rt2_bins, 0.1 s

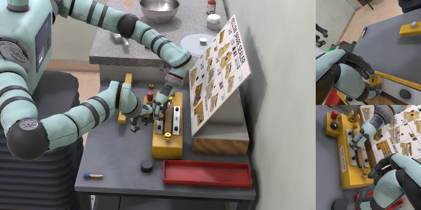R 440 -204 951, 1 0 -100, 71 70 1, 14, tips 14 20 91, 15 58 92, 6 36 62. L 494 -44 885, 0 -1 -100, 55 84 -1, 24, tips 13 -21 104, 18 -58 105, 3 -58 105. Base. Camera 491 -1170 1769, -1 80 -60, 100 4 4

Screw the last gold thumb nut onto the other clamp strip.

0 128 128 128 128 128 128 210 128 128 128 128 128 128 128 128 128 128 128 131 128 128 128 177 128 128 128 128 128 128 128 128 128 128 128 128
